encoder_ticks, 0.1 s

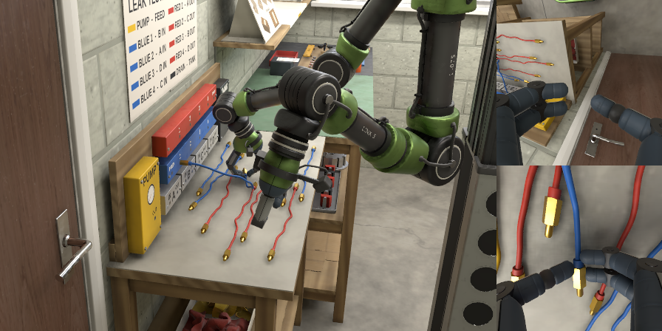R joints 10 24 47 -19 -102 -30, 517 -326 872, 6 2 -100, 93 37 6, 7, tips 0 -13 127, 12 10 130, -12 12 131. L joints 45 -13 137 -1 -100 -136, 330 384 1142, 23 -37 -90, 16 93 -34, 24, tips 0 21 130, 12 -20 130, -12 -20 131. Torso joints 837. Base. Camera 187 1257 1614, 18 -90 -40, -98 -21 2
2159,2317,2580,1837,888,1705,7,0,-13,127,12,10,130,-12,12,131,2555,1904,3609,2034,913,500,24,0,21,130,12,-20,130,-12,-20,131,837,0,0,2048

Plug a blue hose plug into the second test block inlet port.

2158,2320,2569,1838,896,1709,13,0,-19,128,12,18,130,-12,18,130,2556,1904,3610,2034,913,499,24,0,21,129,12,-20,130,-12,-20,130,837,0,0,2048
